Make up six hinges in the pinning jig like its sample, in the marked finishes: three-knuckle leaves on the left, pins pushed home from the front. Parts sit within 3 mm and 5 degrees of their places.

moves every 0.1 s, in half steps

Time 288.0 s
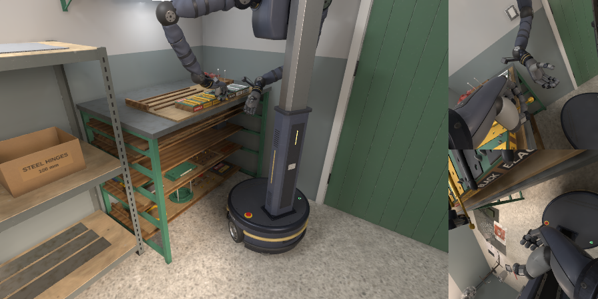C528 R539608595487503401461592508045t515517624i521577625m504577625r488578622l473580609e628549652 L505598595531593518439535429000t518463606i519450608m507455563r490457556l478458551e445494542

L480500514
L478500516
L478500516
L481500515
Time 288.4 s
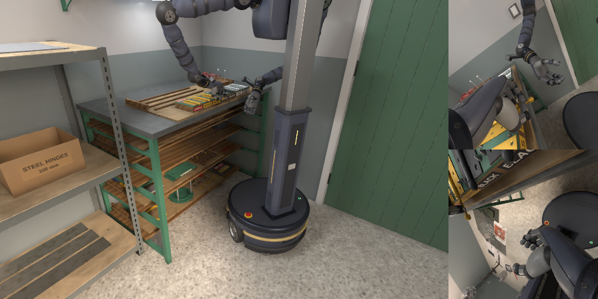C528 R539608595487503401461592508045t515517624i521577625m504577625r488578622l473580609e628549652 L500598598531593518438535429000t518463606i519449608m507455563r490457556l478458551e445494543

L485500514
L491500508
hold
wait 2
Lt500496499i501506496
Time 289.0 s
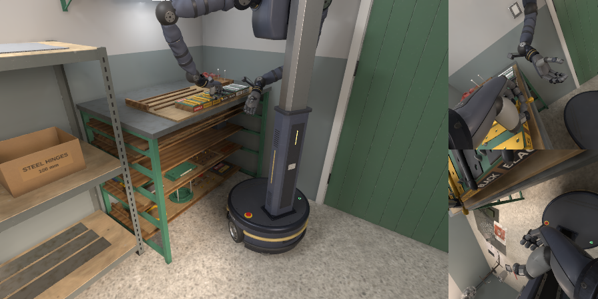C528 R539608595487503401461592508045t515517624i521577625m504577625r488578622l473580609e628549652 L498598600531593518438535429000t518463606i519450608m507455563r490457556l478458551e444494544

L499500502t501500500i500501500
L499498502t500502500i500499500
L498496499t500503500i500497500
L497490497t500504500i500495500
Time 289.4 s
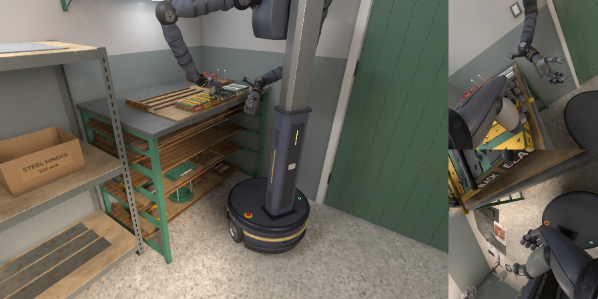C528 R539608595487503401461592508045t515517624i521577625m504577625r488578622l473580609e628549652 L498598600531593518439535429000t518465607i519449608m507455563r490457556l478458551e444493543

L500484497503500500500t500508501i499488500m500501503r500502502l500501502
L517476499505496504500t499510500i498486500m500501506r500503504l500501503
L533474499508490509500t499506500r500502507l501503504
L544482496509486514500m499500506l501502505
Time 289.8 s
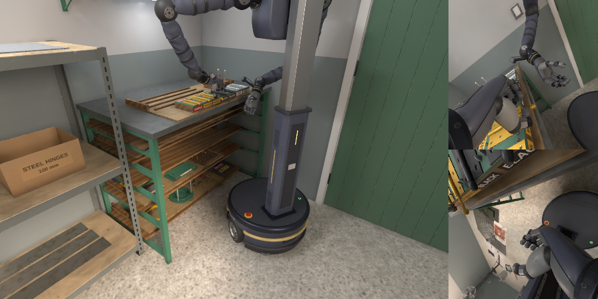C528 R539608595487503401461592508045t515517624i521577625m504577625r488578622l473580609e627549652 L501593600527593523440535428014t518474607i518434608m507456568r490460560l478460554e445490541

L550492491511486515500m499500505r500500504l500501503
L543504490509488514500m500500504r500500502l500500503
L528516495506490511500m500500503r500500502l500500503e518532479
L513522501505494507500r500500502l501500502
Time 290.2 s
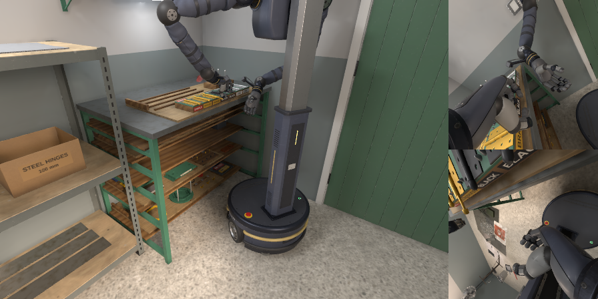C528 R539608595487503401461592508045t515517624i521577625m504577625r488578622l473580609e628549652 L509593599516594531444534425015t518474607i517433608m506456573r490460564l478461558e448495536

L502522501l500500502
L492516509
L485510514
L480506514
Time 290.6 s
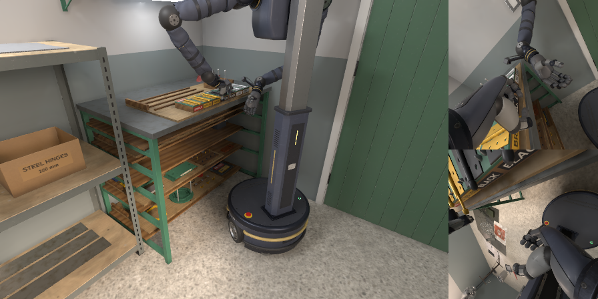C528 R539608595487503401461592508045t515517624i521577625m504577625r488578622l473580609e628549652 L508597600515594532444534424015t518474607i517433608m506456574r490460566l478461560e449498536

L480502514
L477500517
L473498519
L477498517
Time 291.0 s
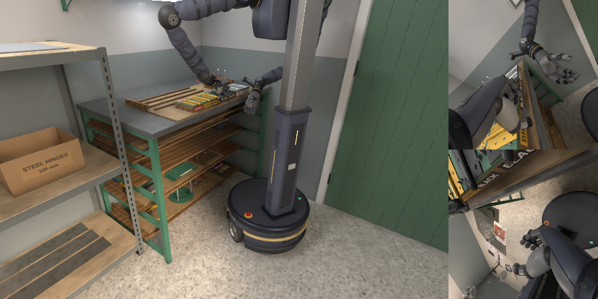C528 R539608595487503401461592508045t515517624i521577625m504577625r488578622l473580609e628549652 L503597604515594532444534425015t518474607i517433608m506456574r490460566l478461560e448497538

L485500511
hold
L497500503
Lt497500500
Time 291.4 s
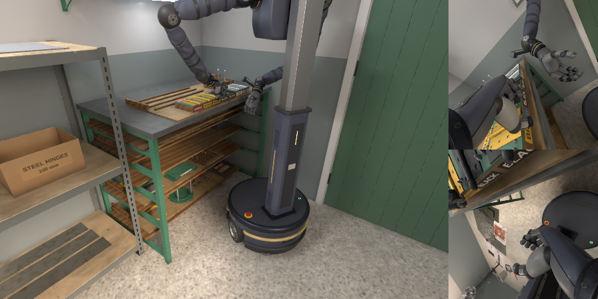C528 R539608595487503401461592508045t515517624i521577625m504577625r488578622l473580609e628549652 L501597605515594532444534424015t519474607i517433608m506456574r490460566l478461560e447497539

hold
Lt497500499
Lt496500499
R500500506498508499500 L505486497
R501502511496522499500 L516466490
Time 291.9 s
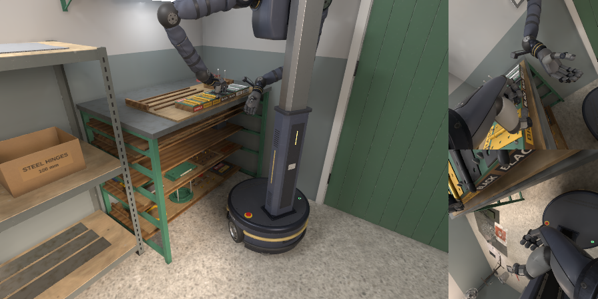C528 R539608596482502402462592509045t515517624i521577625m504577625r488578622l473580609e628549652 L502595604514594532444534424014t516474606i517433608m506456574r490460566l478461560e447496538

R504504517493540499500 L519448511504490498500t497500500
R507504519489554501500 L513436552509472492500t501500501
R509506524487562502500 L503436585511460488500
R510506525489568504500 L490444603510454482500
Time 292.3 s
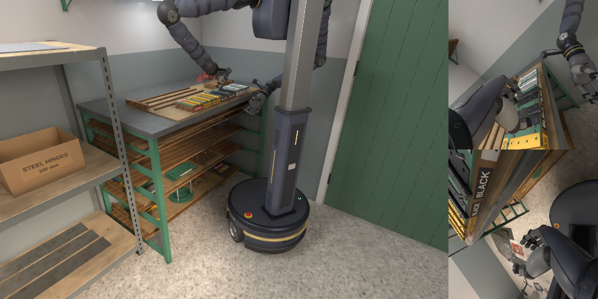C528 R539609601444494417467593516045t515517624i521577625m504577625r488578622l473580609e642550644 L503582618512591540465542416015t516474607i517433608m506456574r490460566l478461560e447493537

R510504528492570506500e569496427 L479456612508456473500t501500500
R512504529495572509500 L472462617506458466500
R515504529501566511500 L469470611505464464500
R522506527507558514500 L471478600503472463500
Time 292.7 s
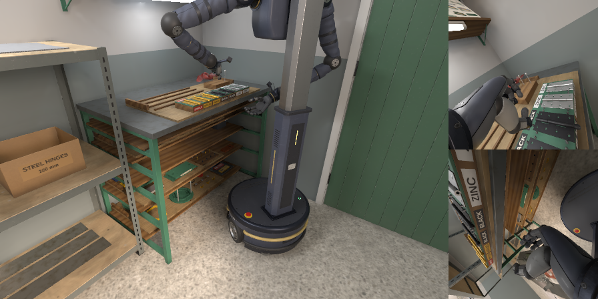C528 R540610609412487454471591530045t515517624i521577625m504577625r488578622l473580609e655549621 L498574643522584549502550413014t517474607i517433608m506456574r490460566l478461560e449504540

R530508529514550515500e491480314 L474482594503476463500
R548510542527538518500e469476350 L470488598502476459500
R563510558540526524500e456484395 L467494607502478452500
R571512565545498521500e482502481 L465498619502480446500
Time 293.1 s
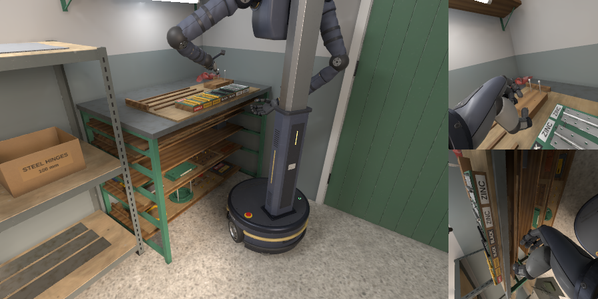C528 R552612620406481472468576557045t515517624i521577625m504577625r488578622l473580609e651545589 L492571666541572555534544417014t517474607i517433608m506456574r490460566l478461560e453517549

R568510571546468511500e515516561 L466506621503482442500
R557508574537448500500 L470514625504484437500
R546508569526440491500 L473524622504488435500
R533508563516438482500 L476534615507490434500
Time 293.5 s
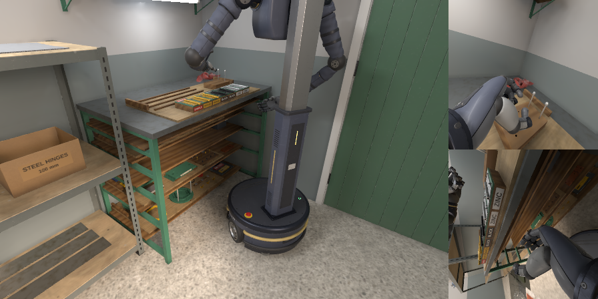C528 R564614634425494434445562556045t515517624i521577625m504577625r488578622l473580609e657548610 L486574694564544562559524423014t517474607i517433608m506456574r490460566l478461560e468538565

R524510558510442477500 L483544605507490437500
R516510554505446473500 L496548592506490444500
R512510550499450470500 L513550583505492454500
R509510545498456472500 L529546568504496469500
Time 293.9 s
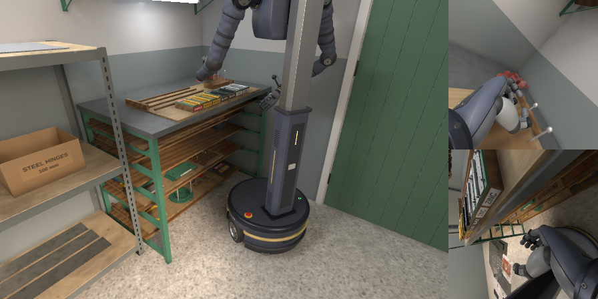C528 R569617645457508410441573534045t515517624i521577625m504577625r488578622l473580609e655547638 L486583714573512568568502427014t517474607i517433608m506456574r490460566l478461560e490548592

R507508535498466475500 L537530551
R503504521500478482500 L533516535498498499500
R499502507499490492500 L525506520
L516502512
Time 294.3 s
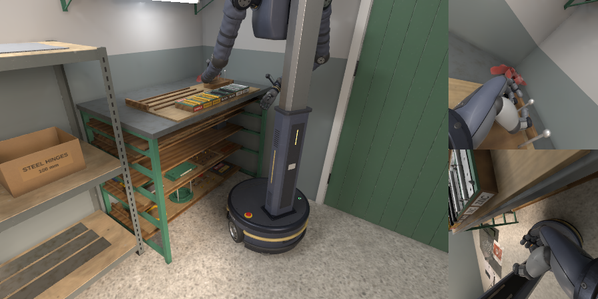C528 R570618648471511405445579525045t515517624i521577625m504577625r488578622l473580609e649546649 L493586721573510568568500427014t517474607i517433608m506456574r490460566l478461560e497546605

hold
L502500501
hold
hold
hold
